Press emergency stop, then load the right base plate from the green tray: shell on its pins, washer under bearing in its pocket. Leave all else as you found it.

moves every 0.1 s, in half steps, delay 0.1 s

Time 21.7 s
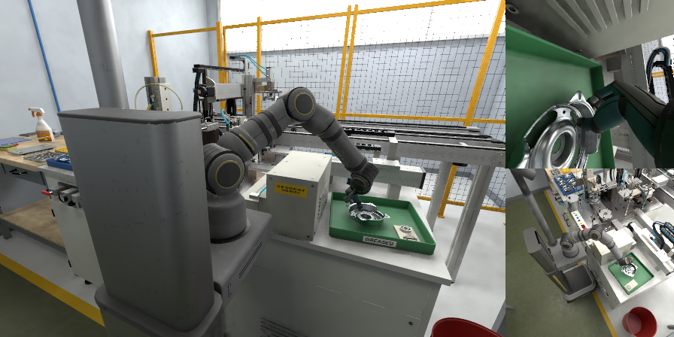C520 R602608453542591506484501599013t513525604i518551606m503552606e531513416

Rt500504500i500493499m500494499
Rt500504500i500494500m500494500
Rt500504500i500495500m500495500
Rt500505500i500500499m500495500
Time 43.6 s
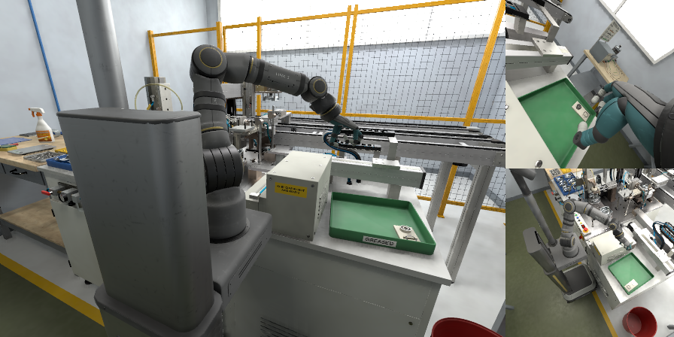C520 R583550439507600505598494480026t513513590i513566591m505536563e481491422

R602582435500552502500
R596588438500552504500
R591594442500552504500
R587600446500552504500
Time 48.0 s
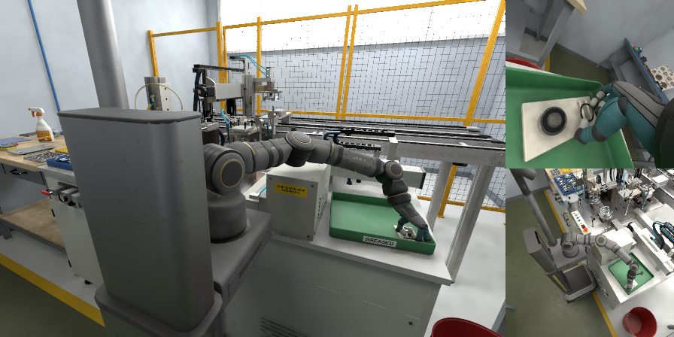C520 R624612406500600500538500408017t514518590i514558592m505537562e535544425

Rt500501500i500499500m500499500
Rt500502499i501496499m500500498
Rt500504498i501494497m500500497
Rt500505498
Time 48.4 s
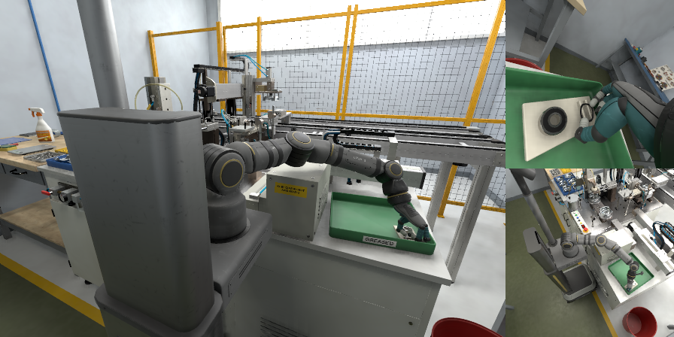C520 R624612406500600500538500408014t514520590i514557591m505537561e535544425

Rt500504499i500495499m500500497
R500498500t500503499i500496499
R500496500m500500497
R500490500i501496499
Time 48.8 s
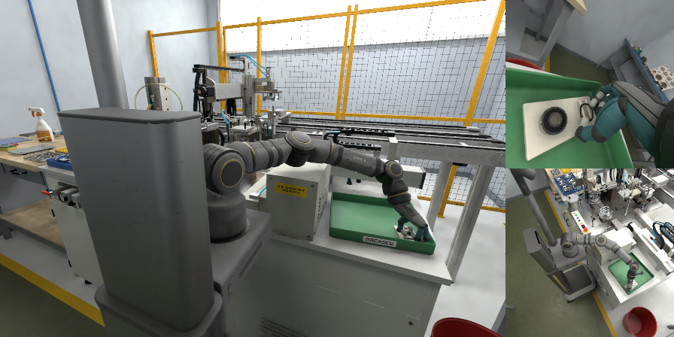C520 R624611406500600500538500408014t514520591i514557591m505537558e535544425

R500484500
R500474500
R500468500m500500499
R500472500t500501500
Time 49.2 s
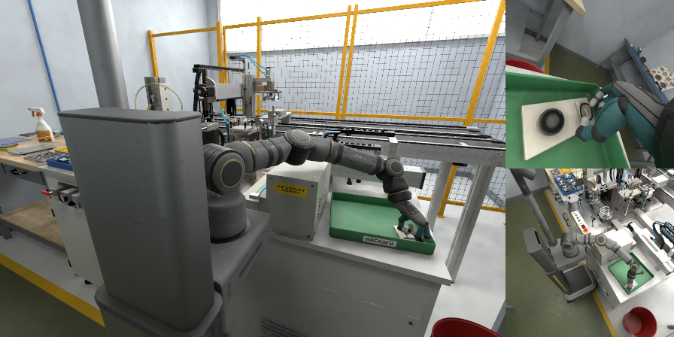C520 R624608406500600500538500408013t514521590i515557592m505537557e535542425

hold
hold
Rt500501499i500496499
hold
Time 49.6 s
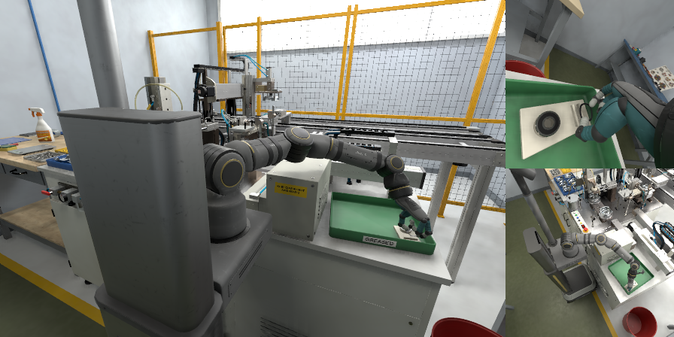C520 R624606406500600500538500408013t514521591i515557592m505537556e535541426

hold
R500478502
R498456504i500497498m500500501
R491426519500494500500
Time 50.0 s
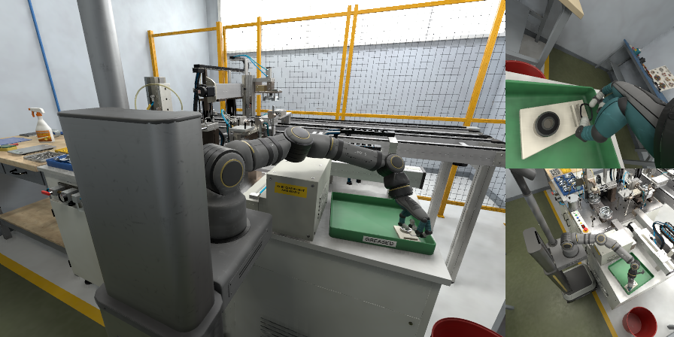C520 R624604406500600500538500408013t514521590i514557592m505537556e534540426

R482406535500486500500
R472398562500476500500
R463398581500468500500e435432546
R458400595500462502500i501496499
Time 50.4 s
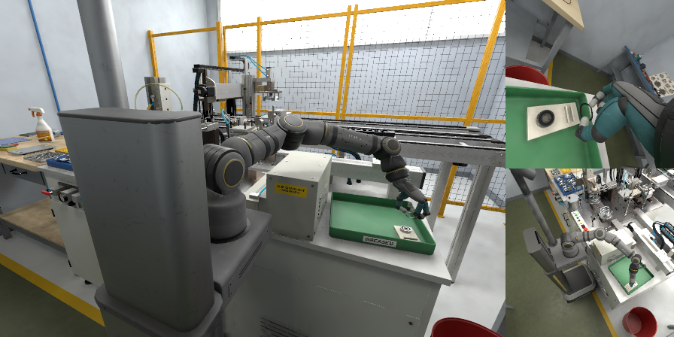C520 R620590414500600500548500412013t514521590i514557592m505537557e528530431

R454402601500460502500t500502499m500500499
R450404603500460502500i501495498
R444408604500458500500m500501498
R438416604500456500500t500503499
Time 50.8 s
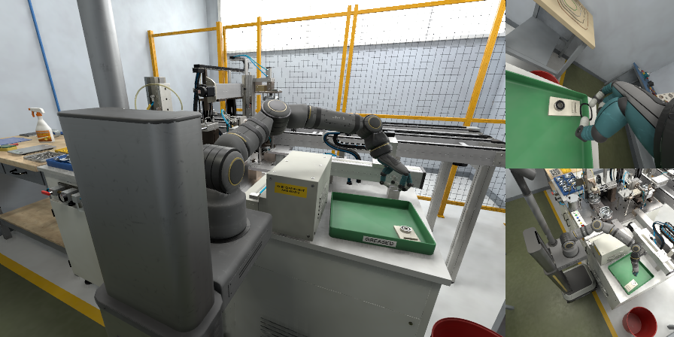C520 R613575429500600500565500424013t514521590i514557592m505537556e516520436

R431426607500454500500m500501498
R423436607500452500500
R415446606500452502500
R407454606500450502500
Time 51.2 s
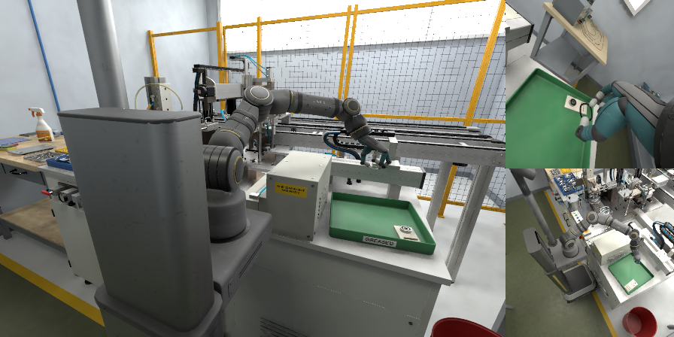C520 R602564446501600500582500443014t514521591i514557592m505538554e503510438

R402462604500450502500t500502499e408458496
R398470603500450500500i500496498e409462490
R396476601500450500500t500501499i500497499m500499501e415466485
R392482599500450500500m500499502
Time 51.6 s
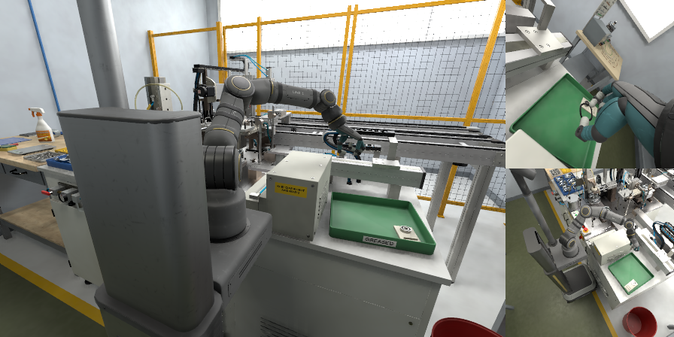C520 R586559462501600500594500467014t514521591i514557592m505538554e489504437

R390486597500450502500
R388490597500450502500m500500502
R388494595500450502500
R386498593500450500500
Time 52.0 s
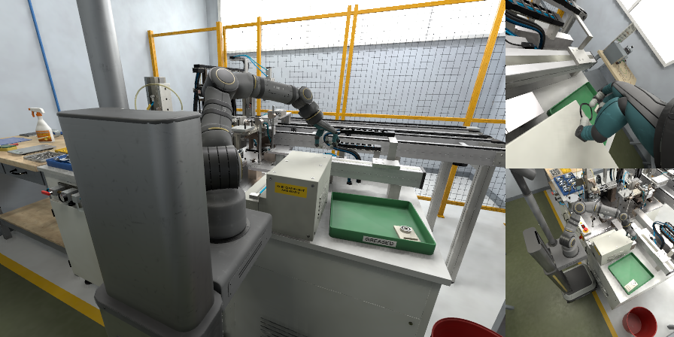C520 R569557477500600500600500493013t514521590i514557592m505537556e478499433

R384500592500450500500
R384502592500450500500
R381502590500450502500
R381504586500450502500
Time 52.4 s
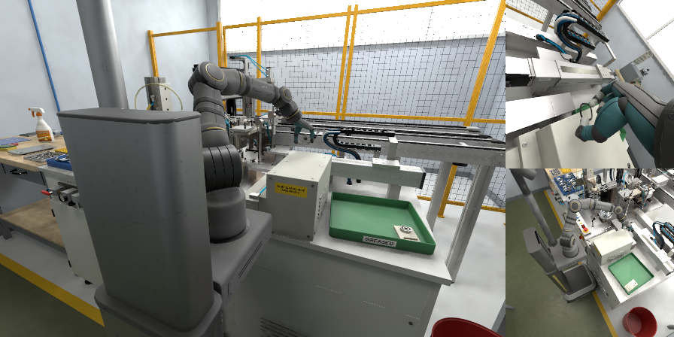C520 R551557491501600500598499520014t514521590i514557592m505537557e471497429

R379504584500450502500
R377506582500452500500
R375508580500452500500e471500492
R373510576500454500500e472504494
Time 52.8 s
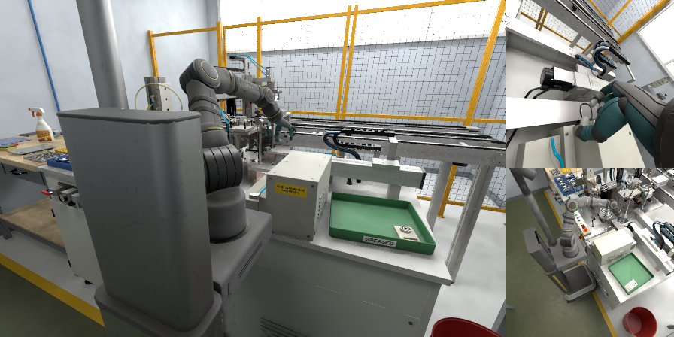C520 R532558504500600500589500545014t514521590i514557592m505537557e466496426

R372512570500454502500e474504496
R370514566500456502500
R368516560500456502500
R365520555500458500500
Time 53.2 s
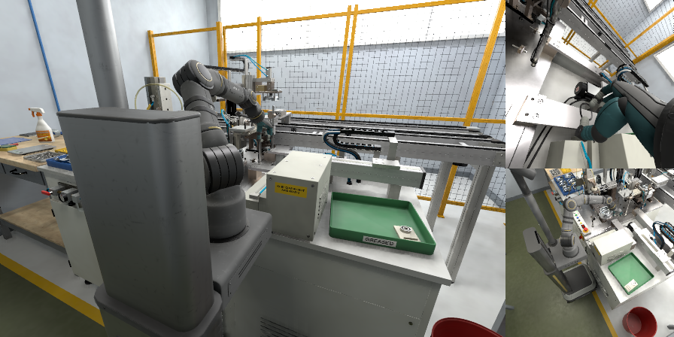C520 R511560515500600500576500565014t514521590i514557592m505537557e462497425

R365522547500460500500
R366524543500462502500
R372524538502464502500
R390524533502468502500
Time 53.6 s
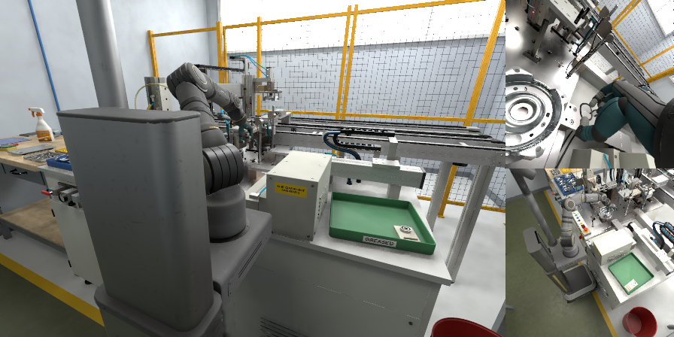C520 R490564522500600499561500579014t514521590i514557592m505537557e458498425

R409524526500474502500
R433532518500480500500
R451540515500486500500
R471546510
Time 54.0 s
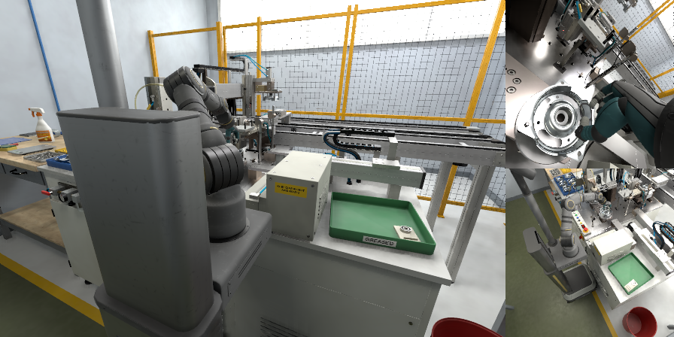C520 R478568525500600500551500586014t514521590i514557592m505537557e456501426

R484546505500496502500
R494534502
hold
hold
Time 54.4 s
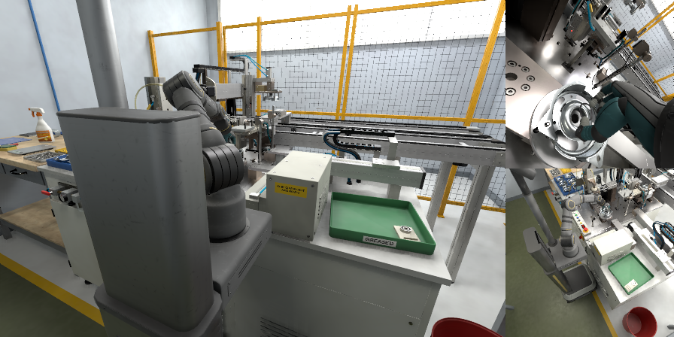C520 R475574526500600500549500587014t514521590i514557592m505537557e455503428

hold
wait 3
R504498498
R506498498
hold
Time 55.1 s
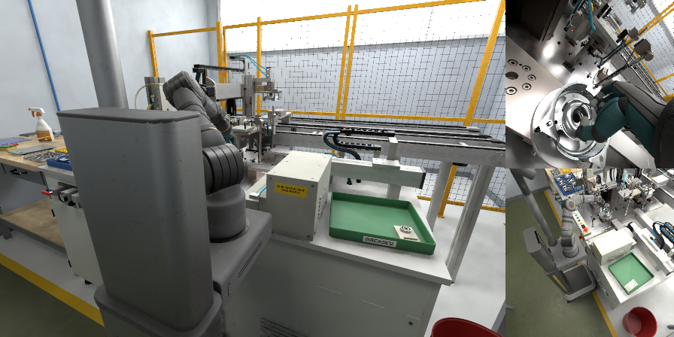C520 R475575526500600500549500587014t514521590i514557592m505537557e455503428

hold
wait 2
R504506498
R504512496
R504516496
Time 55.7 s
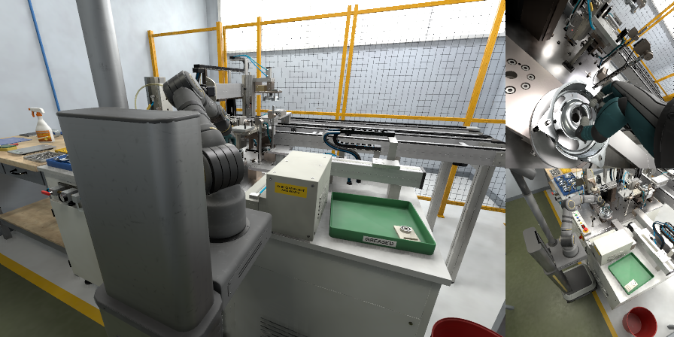C520 R476575526500600500549500587014t514521590i514557592m505537557e455503428

R504516496
R504514498
R504512498
R504508500
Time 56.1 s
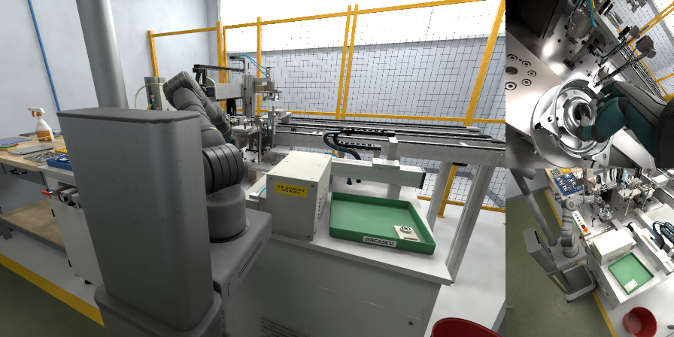C520 R476577525500600500549500587014t514521590i514557592m505537557e455503428

Rt499500500i501496498
R502502500
hold
hold
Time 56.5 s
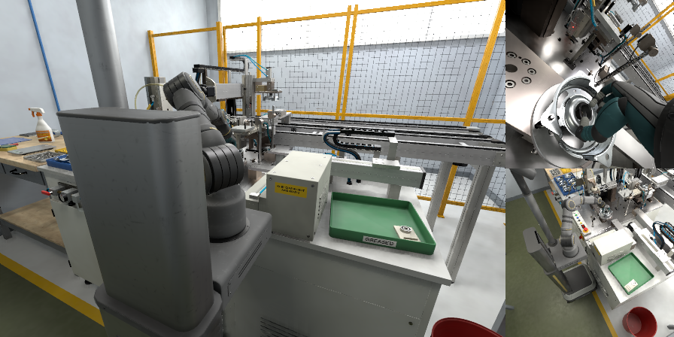C520 R476578525500600500549500587014t514520591i515556591m505537557e455504429

hold
hold
Ri500498499
Ri500499500
Rt500499500i500501500
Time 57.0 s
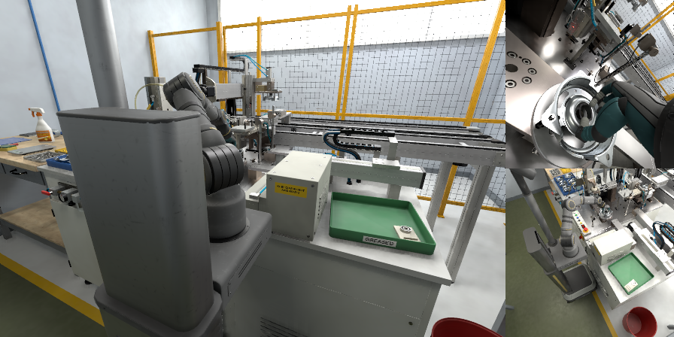C520 R476578525500600500549500587014t514520591i514557591m505537557e455504429

Rt500498500i500501500
Rt500497500i500502500
Rt500496500i500505500m500500502
Rt500498500i499505500m500500504
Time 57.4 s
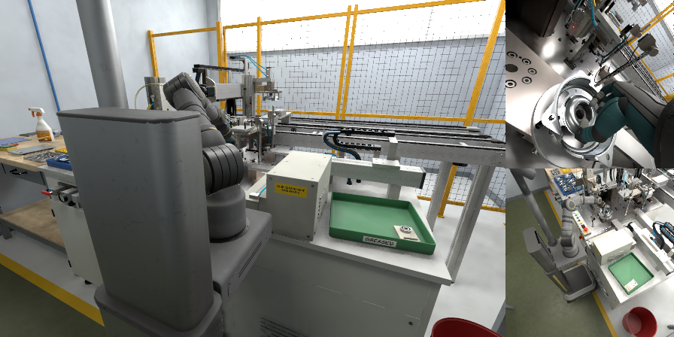C520 R476578525500600500549500587018t514517591i514559592m505537557e455504429

Rm500500504
R502496500m500500503
R502482500m500500502
R504460500
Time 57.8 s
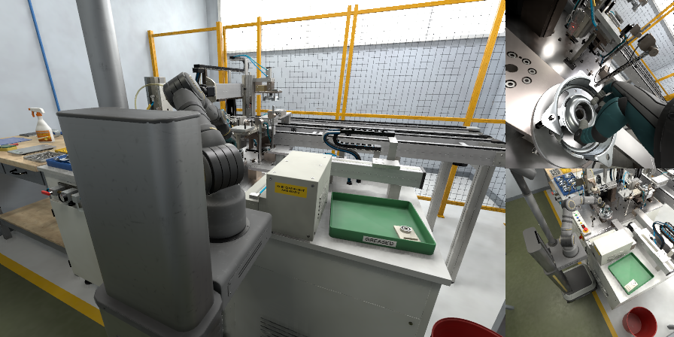C520 R476578525500600500549500587021t514516591i514562591m505537561e455504428

R516432497502502500500
R536412494504506500500
R571412485506516502500
R603422479508524501500e523470479
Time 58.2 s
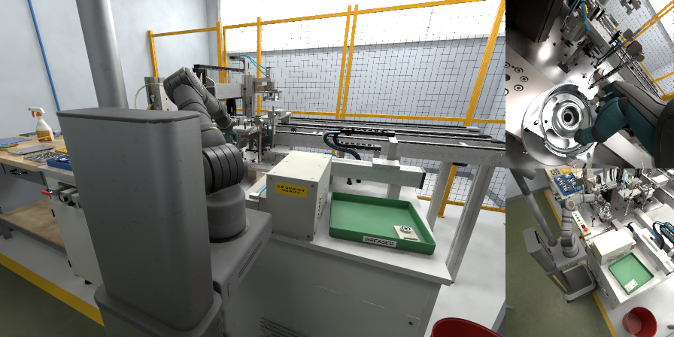C520 R480567525500600502551499586021t514516591i514562591m505537562e457499425

R629436474510530501500
R638446471512532501500
R644454467512534503500
R646460463514536503500
